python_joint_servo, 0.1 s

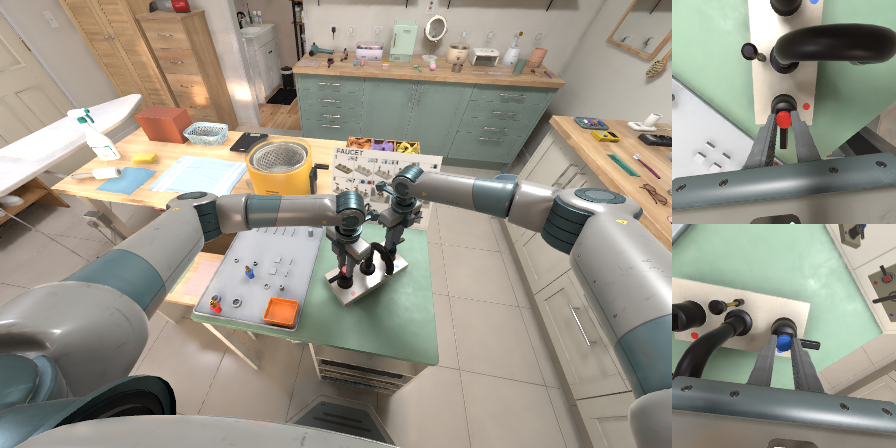R joints 78 20 -99 79 -100 75 17, 661 -87 122, 0 0 -100, 70 -71 0, 24. L joints 64 23 -85 104 -115 91 41, 532 53 121, 0 0 -100, -61 -79 0, 24. Torso joints 854. Base. Head 10 48. Camera 135 14 777, 66 12 -75, 17 -98 0
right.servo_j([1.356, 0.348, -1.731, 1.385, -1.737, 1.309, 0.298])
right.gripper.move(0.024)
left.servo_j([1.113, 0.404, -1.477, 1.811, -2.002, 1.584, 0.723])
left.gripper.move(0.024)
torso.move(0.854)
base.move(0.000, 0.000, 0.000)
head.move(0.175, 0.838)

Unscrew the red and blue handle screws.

right.servo_j([1.372, 0.344, -1.755, 1.379, -1.711, 1.287, -0.360])
right.gripper.move(0.000)
left.servo_j([1.044, 0.393, -1.384, 1.817, -2.056, 1.659, 1.340])
left.gripper.move(0.000)
